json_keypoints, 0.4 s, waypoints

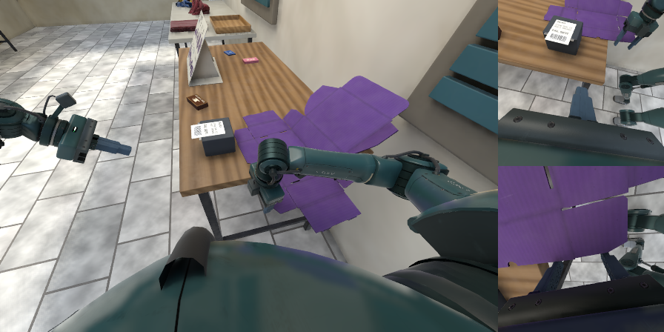R 377 -128 776, 14 2 -99, -98 -14 -14, 70. L 538 218 908, 8 -75 -66, -100 -5 -7, 0. Base. Head -14 49. Camera 105 -19 1253, 64 -16 -75, -25 -97 0
{"right": {"points": [359.7, -130.4, 894.6, 420.6, -121.7, 782.2, 332.5, -134.3, 769.5]}, "left": {"points": [529.0, 307.7, 986.5, 528.4, 217.4, 906.8, 548.3, 218.3, 908.2]}, "base": [0.0, 0.0, 0.000], "head": [-0.251, 0.851]}

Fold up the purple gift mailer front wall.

{"right": {"points": [333.1, -180.2, 894.0, 391.3, -162.1, 781.3, 306.1, -187.9, 769.0]}, "left": {"points": [529.0, 307.7, 986.5, 528.3, 217.4, 906.8, 548.3, 218.3, 908.1]}}
